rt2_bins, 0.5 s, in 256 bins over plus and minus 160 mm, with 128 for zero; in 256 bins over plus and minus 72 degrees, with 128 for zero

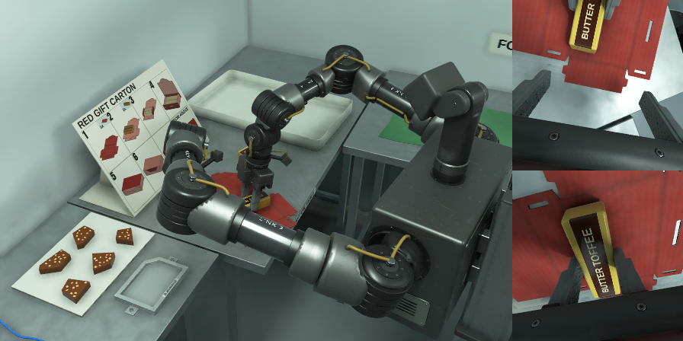R 553 -17 31, 8 19 -98, -92 40 0, 38. L 574 100 71, -17 -37 -91, -91 41 0, 110. Base. Camera -154 959 1023, 46 -66 -59, -82 -57 -1

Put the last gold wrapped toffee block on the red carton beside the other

0 128 129 125 128 128 128 124 128 128 128 128 128 128 0 128 128 128
